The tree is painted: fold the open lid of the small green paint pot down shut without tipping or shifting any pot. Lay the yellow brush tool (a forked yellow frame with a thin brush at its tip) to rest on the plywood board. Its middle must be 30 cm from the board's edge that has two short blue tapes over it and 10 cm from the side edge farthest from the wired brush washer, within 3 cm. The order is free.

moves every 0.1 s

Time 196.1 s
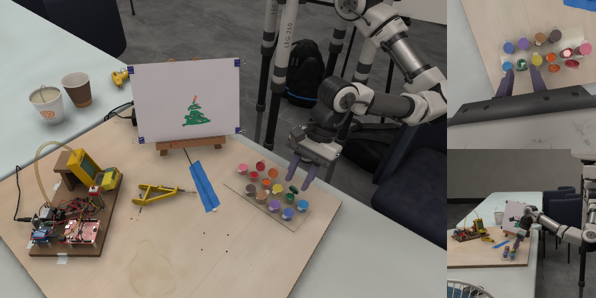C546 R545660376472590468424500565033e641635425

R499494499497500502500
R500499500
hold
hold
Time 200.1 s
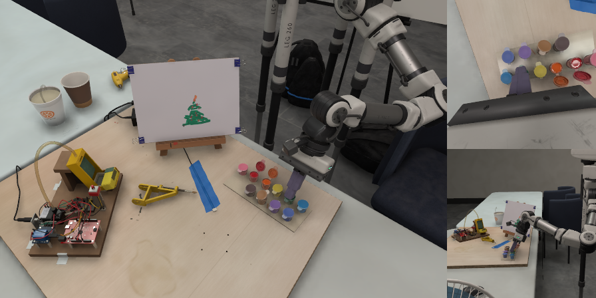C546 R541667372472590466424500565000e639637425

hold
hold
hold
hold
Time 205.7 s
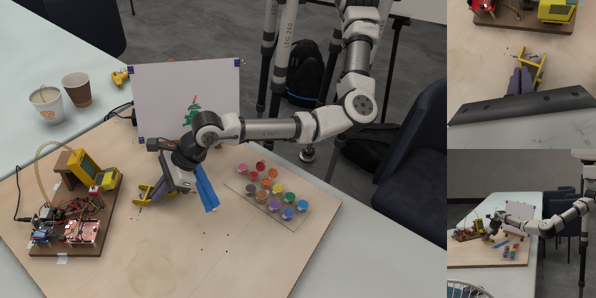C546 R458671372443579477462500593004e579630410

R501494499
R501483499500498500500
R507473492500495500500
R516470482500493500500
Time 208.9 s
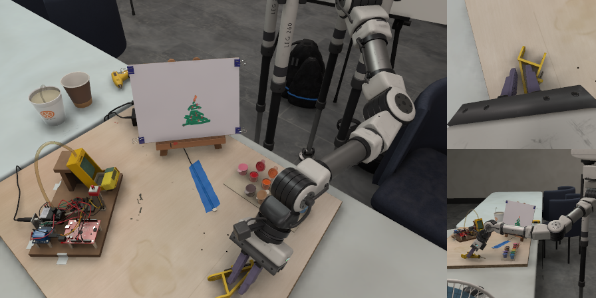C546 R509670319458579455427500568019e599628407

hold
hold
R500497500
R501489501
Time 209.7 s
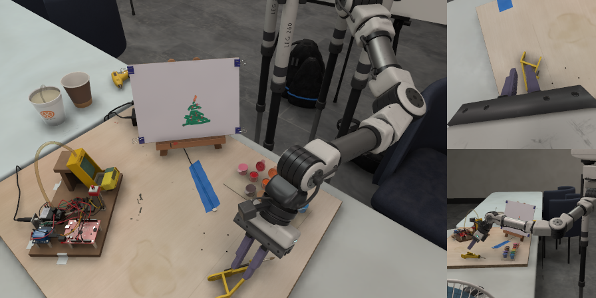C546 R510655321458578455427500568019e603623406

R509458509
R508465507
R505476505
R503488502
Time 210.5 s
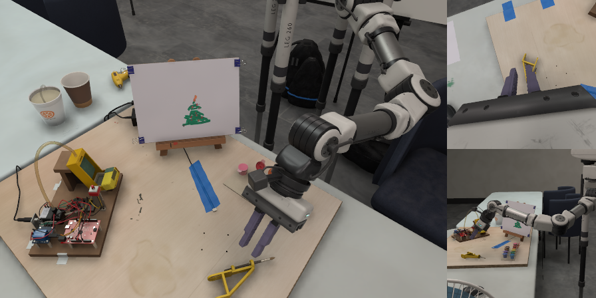C546 R513642324458579455427500568019e608617404

hold
hold
hold
hold
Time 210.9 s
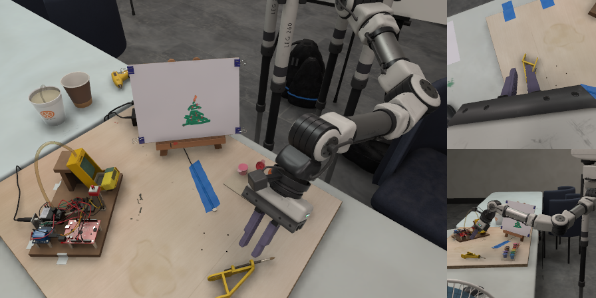C546 R513642324458579455427500568019e608617404

hold
hold
hold
hold
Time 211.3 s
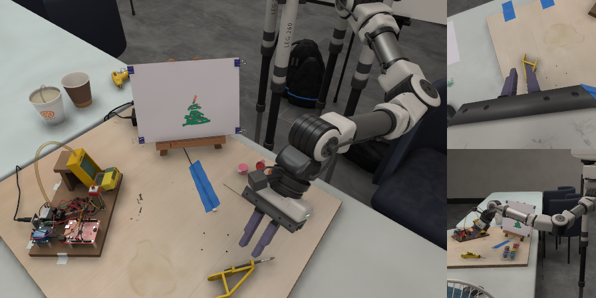C546 R513642324458579455427500568019e608617404

hold
hold
hold
hold
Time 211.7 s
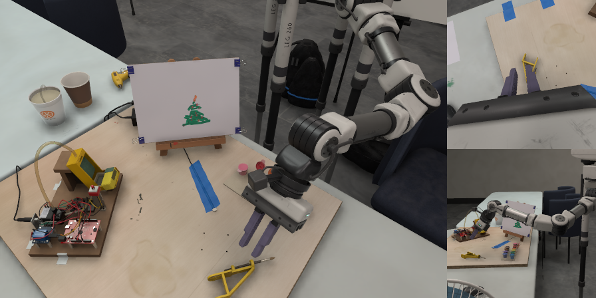C546 R513642324458579455427500568019e608617404

done
